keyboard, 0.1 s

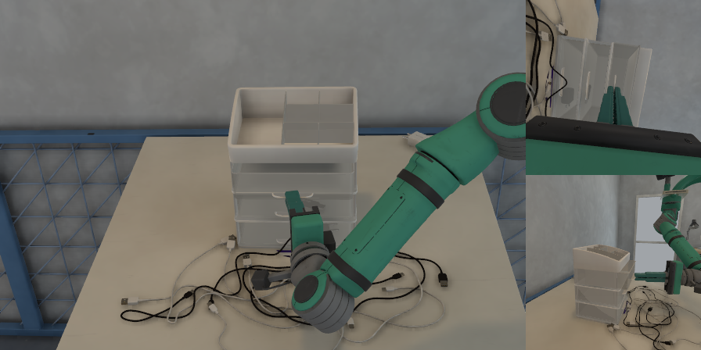R 13 751 1059, -13 2 99, 0 -100 2, 3. Camera 905, -3 55 84, 100 5 0

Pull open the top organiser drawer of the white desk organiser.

> a1 f1 s3 x2
